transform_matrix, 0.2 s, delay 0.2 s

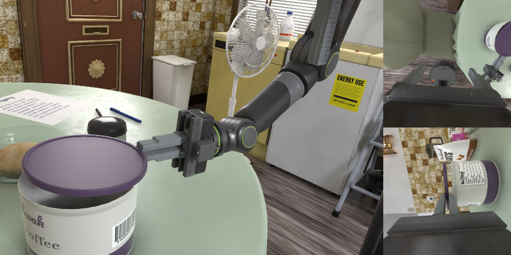R 616 -323 137, 98 -17 5, 5 -1 -100, 9. L 620 -19 344, 0 0 -100, 0 -100 0, 110. Camera 928 44 386, -69 -61 -39, -69 72 10
right matrix: -0.167 0.050 0.985 0.616 -0.986 -0.010 -0.167 -0.323 0.002 -0.999 0.051 0.137; gripper: 0.009
left matrix: 1.000 0.000 -0.003 0.620 0.000 -1.000 0.001 -0.019 -0.003 -0.001 -1.000 0.344; gripper: 0.110

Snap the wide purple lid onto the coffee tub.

right matrix: -0.167 0.050 0.985 0.622 -0.986 -0.010 -0.167 -0.325 0.001 -0.999 0.051 0.124; gripper: 0.000
left matrix: 1.000 0.000 -0.001 0.620 0.000 -1.000 0.001 -0.019 -0.001 -0.001 -1.000 0.344
